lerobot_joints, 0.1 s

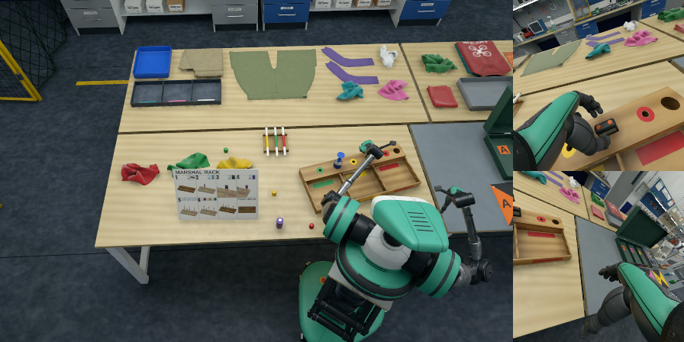R joints 50 37 -25 130 40 -114 45, 451 -168 256, 0 0 -100, 100 0 0, 96, tips 15 -12 123, 21 106 124, 4 106 125, -13 107 122, -28 104 102. L joints 39 13 -13 89 -4 -85 65, 644 243 105, 25 -23 -94, -65 -76 1, 44, tips 15 -18 124, 24 -76 125, 6 -76 125, -10 -40 66, -21 -39 59. Torso joints 258. Base. Camera -669 169 1725, 45 29 -84, 54 -84 0
{"right_j1.pos": 49.9, "right_j2.pos": 36.8, "right_j3.pos": -24.6, "right_j4.pos": 130.3, "right_j5.pos": 40.1, "right_j6.pos": -113.9, "right_j7.pos": 44.6, "right_grip.pos": 100, "right_thumb_x.pos": 14.9, "right_thumb_y.pos": -12.0, "right_thumb_z.pos": 123.1, "right_index_x.pos": 21.1, "right_index_y.pos": 105.6, "right_index_z.pos": 124.2, "right_middle_x.pos": 3.9, "right_middle_y.pos": 106.2, "right_middle_z.pos": 125.3, "right_ring_x.pos": -12.5, "right_ring_y.pos": 106.7, "right_ring_z.pos": 121.6, "right_little_x.pos": -28.2, "right_little_y.pos": 104.4, "right_little_z.pos": 102.2, "left_j1.pos": 39.3, "left_j2.pos": 13.4, "left_j3.pos": -13.4, "left_j4.pos": 89.2, "left_j5.pos": -3.8, "left_j6.pos": -85.3, "left_j7.pos": 65.5, "left_grip.pos": 45, "left_thumb_x.pos": 14.8, "left_thumb_y.pos": -17.5, "left_thumb_z.pos": 124.5, "left_index_x.pos": 23.6, "left_index_y.pos": -76.0, "left_index_z.pos": 125.3, "left_middle_x.pos": 6.1, "left_middle_y.pos": -76.3, "left_middle_z.pos": 125.1, "left_ring_x.pos": -10.0, "left_ring_y.pos": -40.1, "left_ring_z.pos": 65.9, "left_little_x.pos": -21.4, "left_little_y.pos": -39.0, "left_little_z.pos": 59.5, "t1.pos": 258.2, "forward.pos": 0.0, "left.pos": 0.0, "turn_left.pos": 0.0}

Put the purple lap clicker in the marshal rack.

{"right_j1.pos": 49.9, "right_j2.pos": 36.8, "right_j3.pos": -24.7, "right_j4.pos": 130.3, "right_j5.pos": 40.0, "right_j6.pos": -113.9, "right_j7.pos": 44.6, "right_grip.pos": 100, "right_thumb_x.pos": 14.9, "right_thumb_y.pos": -11.9, "right_thumb_z.pos": 123.1, "right_index_x.pos": 21.1, "right_index_y.pos": 105.6, "right_index_z.pos": 124.3, "right_middle_x.pos": 3.9, "right_middle_y.pos": 106.2, "right_middle_z.pos": 125.3, "right_ring_x.pos": -12.6, "right_ring_y.pos": 106.7, "right_ring_z.pos": 121.6, "right_little_x.pos": -28.2, "right_little_y.pos": 104.3, "right_little_z.pos": 102.2, "left_j1.pos": 41.0, "left_j2.pos": 15.5, "left_j3.pos": -12.4, "left_j4.pos": 95.3, "left_j5.pos": -0.5, "left_j6.pos": -91.7, "left_j7.pos": 62.7, "left_grip.pos": 52, "left_thumb_x.pos": 14.8, "left_thumb_y.pos": -13.0, "left_thumb_z.pos": 124.5, "left_index_x.pos": 23.6, "left_index_y.pos": -80.5, "left_index_z.pos": 125.3, "left_middle_x.pos": 6.1, "left_middle_y.pos": -80.8, "left_middle_z.pos": 125.1, "left_ring_x.pos": -10.1, "left_ring_y.pos": -39.9, "left_ring_z.pos": 65.9, "left_little_x.pos": -21.1, "left_little_y.pos": -39.4, "left_little_z.pos": 59.1, "t1.pos": 258.2, "forward.pos": 0.2, "left.pos": 0.0, "turn_left.pos": 0.0}
